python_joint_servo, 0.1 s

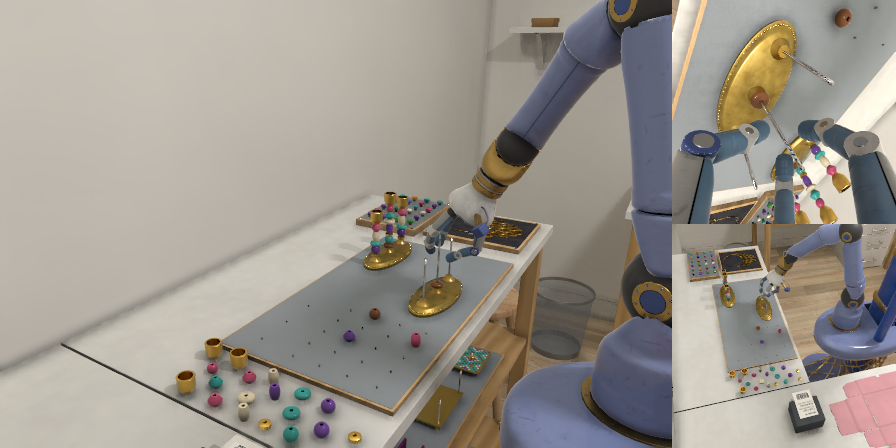R joints 22 9 -21 128 51 30 -84, 438 -222 939, 50 0 -87, 87 0 50, 31, tips 0 -23 147, 20 12 147, -20 12 147. Torso joints 479. Base. Camera 92 715 1330, 50 -80 -33, -85 -53 0
arm.servo_j([0.382, 0.161, -0.363, 2.232, 0.887, 0.518, -1.458])
arm.gripper.move(0.031)
arm.move_thumb(0.000, -0.023, 0.147)
arm.move_index(0.020, 0.012, 0.147)
arm.move_middle(-0.020, 0.012, 0.147)
torso.move(0.479)
base.move(0.000, 0.000, 0.000)

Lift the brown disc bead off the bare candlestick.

arm.servo_j([0.412, 0.203, -0.334, 2.254, 0.996, 0.485, -1.574])
arm.move_thumb(0.000, -0.023, 0.146)
arm.move_middle(-0.020, 0.012, 0.146)
